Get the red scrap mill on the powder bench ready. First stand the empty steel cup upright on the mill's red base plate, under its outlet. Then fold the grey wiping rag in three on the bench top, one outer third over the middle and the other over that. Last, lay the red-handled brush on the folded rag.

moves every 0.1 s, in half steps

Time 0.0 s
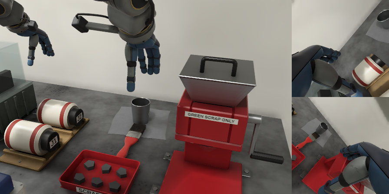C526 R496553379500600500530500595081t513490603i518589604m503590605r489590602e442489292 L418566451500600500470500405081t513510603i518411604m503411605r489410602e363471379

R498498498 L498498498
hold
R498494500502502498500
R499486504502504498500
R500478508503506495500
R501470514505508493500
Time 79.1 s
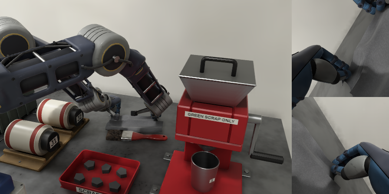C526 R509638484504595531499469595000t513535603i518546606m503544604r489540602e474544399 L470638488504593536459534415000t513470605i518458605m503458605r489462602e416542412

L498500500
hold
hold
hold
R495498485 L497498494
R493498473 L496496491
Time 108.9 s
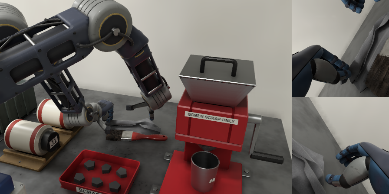C526 R506625469503596528500472596040t513513604i518565605m503565605r490566602e477526389 L466631469506587550460548422000t513470605i518458605m503458605r489462602e422533396

R501474516478500502500
R500480512484500501500
R500486508488502502500
hold
R498496500498500500500
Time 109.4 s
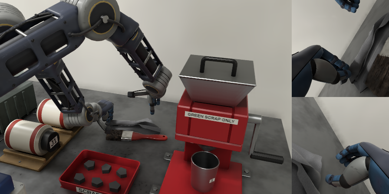C526 R507622472501599514501486599040t512513604i518565605m503566605r489566602e470523395 L466631469506587550460548422000t513470605i518458605m503458605r489462602e422533396

hold
hold
L503494507498500500500
L507490517496502503500
L508488529494502501500
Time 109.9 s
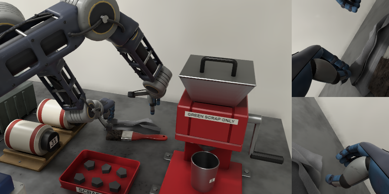C526 R507622472501599514501486599040t512513604i518565605m503566605r489566602e469523396 L467630471506588548459546421000t513470605i518458605m503458605r489462602e422532397

L508490539492500500500
L509496547488500502500e490510524
L509504549484500503500e492518524
R498498498 L507512546482500501500
L504518540482500501500
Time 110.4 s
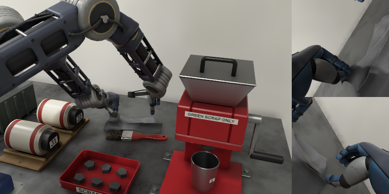C526 R507622472501599514501486599040t512513604i518565605m503566605r489566602e470523395 L469632483504593537459535416000t513470605i518458605m503458605r489462602e419536404

L504520532484500501500
L505522526486500501500
L501518518490500502500
L500512510494500501500
hold
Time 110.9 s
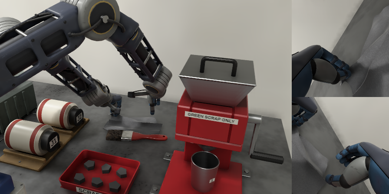C526 R507622472501599514501486599040t512513604i518565605m503566605r489566602e470523395 L471637489503597526459525412000t513470605i518458605m503458605r489462602e418543409

L498500500
hold
hold
L495488495504500499500
L492478489508500498500
L491470483514500497500
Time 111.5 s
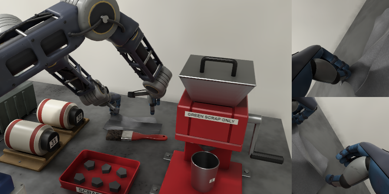C526 R507622472501599514501486599040t512513604i518565605m503566605r489566602e470523396 L470635488503595530459529413000t513470605i518458605m503458605r489462602e418541408

L490466478520500496500
L491464473524500495500e508472476
L491464473522500498500
L493470475518500499500
L492478479516498497500
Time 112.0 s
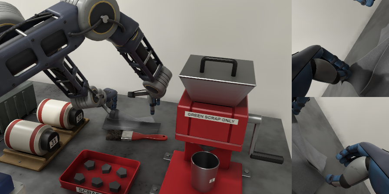C526 R507622472501599514501486599040t512513604i518565605m503566605r489566602e470523396 L468626482506588547460545420000t513470605i518458605m503458605r489462602e419533402

L495488487
hold
hold
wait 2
R496500503t500503500i500499500m500499500r500497500 L501506506496500501500
R497504507498498498500t500507500i500496500m500498500 L503514516489500504500
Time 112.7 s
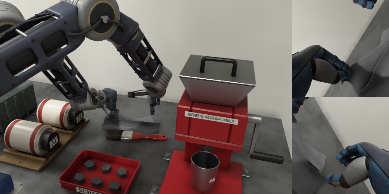C526 R506622472501599514501486599039t513513604i518565605m503566605r489566602e470523396 L468626482506587548460546421000t513470605i518458605m503458605r489462602e420533401

R499510515496496499500t500502500i500499500m500499500 L505522524480500504500
R498514523494494499500t500505500i500496500m500498500 L505528527476500503500
R499518527492494500500t500499500i500499500 L503532528472500503500
R497522529492492500500 L503530526470500504500
R497524529492492500500i500501500 L504528520472500503500e484532534
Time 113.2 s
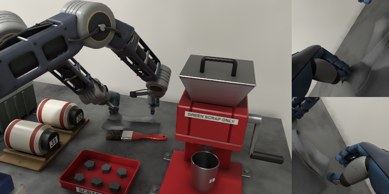C526 R507627478501600508495492600033t513517604i518562605m504563605r489563602e466531404 L469635489502596527459525412000t513470605i518458605m503458605r489462602e418540408

R497524525490492500500 L505524513476502503500
R496522521492494500500 L500516508482502501500
R495518515494494501500 L496510503490500500500
R496512509496496501500 L498504498496500501500
R495508505498498498500
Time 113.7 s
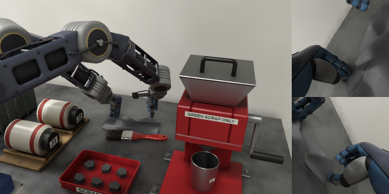C526 R506633483500600501489499599034t512516604i518562605m504563605r489563602e463542409 L470639490501599513459512410000t513470605i518458605m503458605r489462602e411544418

hold
hold
R500498498500500500500
hold
hold
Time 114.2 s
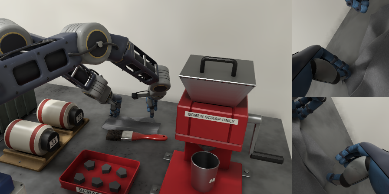C526 R506634484500600500489500599034t512516604i518562605m504563605r489563602e463543410 L470639490501599513459512410000t513470605i518458605m503458605r489462602e411544418

R496500499500498500500 L498498498
R494504499500496500500
R490510500500492500500
R486514501500490500500
R486518501500492500500
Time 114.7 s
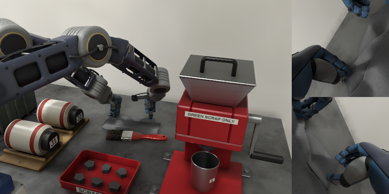C526 R504636484500600500484500599034t512516604i518562605m504563605r489563602e463546410 L470639490501599513459512410000t513470605i518458605m503458605r489462602e411544418

R488520500500492500500
R492518500
R494514499
R496508499
R498504498
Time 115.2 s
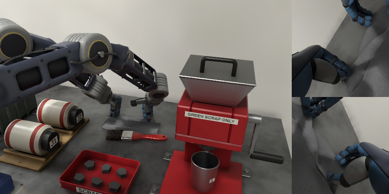C526 R502641485500600500480500598034t512516604i518562605m504563605r489563602e463550411 L470639490501599513459512410000t513470605i518458605m503458605r489462602e411544418

hold
hold
hold
R504502497498506500500i499501500
R508502498498512502500t500500501
R512502500500516500500
